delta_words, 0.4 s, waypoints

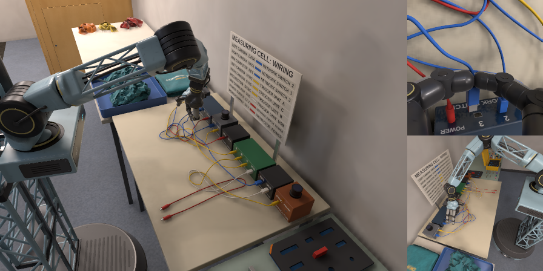R -62 847 1250, -17 96 21, -39 -26 88, 0, tips 0 -13 158, 30 97 175, 0 7 161, -30 97 175. Base. Camera 909, 1 62 79, 100 -1 0

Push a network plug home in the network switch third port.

R right 4 down 7 away 8 tipaway 1 ccw 1t500504498i500500500m500494497r500500500 B500500500
